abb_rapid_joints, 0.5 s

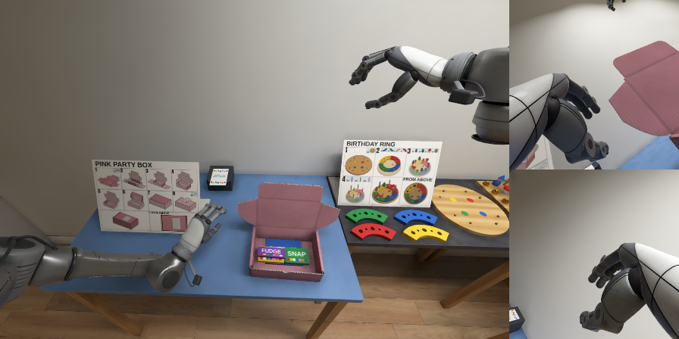R joints 86 97 -89 123 18 -5 87, 633 -254 1396, 48 41 -78, 66 43 62, 48, tips 13 19 134, 25 83 135, 7 83 135, -11 84 131. L joints 43 49 -97 83 -91 -65 159, 591 122 960, 76 -48 -44, -37 24 -90, 47, tips 13 -19 134, 25 -83 136, 7 -82 135, -11 -83 132. Torso joints 886. Base. Head 0 41. Camera 139 -1 1592, 75 0 -66, 0 -100 0
T_ROB_R: MoveAbsJ [86.0,96.9,-88.8,123.0,18.4,-4.6,87.0], vmax, fine, tool0;
T_ROB_R: g_MoveTo 47.8;
T_ROB_R: Set_thumb [13.4,18.9,133.9];
T_ROB_R: Set_index [24.8,83.0,135.4];
T_ROB_R: Set_middle [6.8,82.9,135.3];
T_ROB_R: Set_ring [-10.9,84.2,131.0];
T_ROB_L: MoveAbsJ [42.6,48.6,-97.2,83.2,-91.3,-64.5,159.0], vmax, fine, tool0;
T_ROB_L: g_MoveTo 47.4;
T_ROB_L: Set_thumb [13.3,-18.8,134.4];
T_ROB_L: Set_index [25.2,-82.6,135.8];
T_ROB_L: Set_middle [6.7,-82.1,135.3];
T_ROB_L: Set_ring [-11.3,-83.2,131.7];
Set_torso [885.6];
Set_base [0.0,0.0,0.0];
Set_head [0.1,41.4];

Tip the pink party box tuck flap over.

T_ROB_R: MoveAbsJ [79.0,77.8,-70.1,126.1,35.1,-45.4,90.2], vmax, fine, tool0;
T_ROB_R: g_MoveTo 48.1;
T_ROB_R: Set_thumb [13.7,19.0,134.1];
T_ROB_R: Set_index [24.8,83.3,135.4];
T_ROB_R: Set_ring [-10.9,84.4,131.0];
T_ROB_L: MoveAbsJ [42.6,48.7,-97.2,83.5,-91.3,-64.5,158.9], vmax, fine, tool0;
T_ROB_L: g_MoveTo 47.3;
T_ROB_L: Set_thumb [13.1,-18.2,134.4];
T_ROB_L: Set_ring [-11.3,-83.6,131.6];
Set_torso [884.8];
Set_base [0.0,-0.2,0.0];
